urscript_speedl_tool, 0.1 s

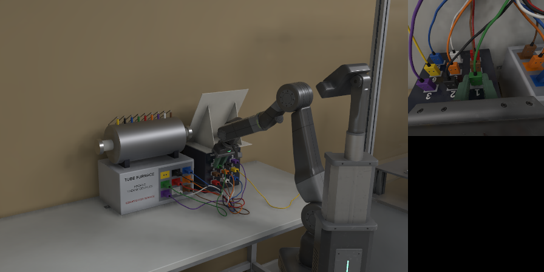R 74 636 1922, -29 87 41, -81 0 -58, 24. Base. Camera 781, 0 25 97, 100 -1 0

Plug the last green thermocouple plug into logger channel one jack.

speedl(in_tool([-0.021, -0.001, 0.011, 0.00, 0.00, 0.00]), a=5)
rq_move(255)
set_base([0.000, 0.000, 0.00])
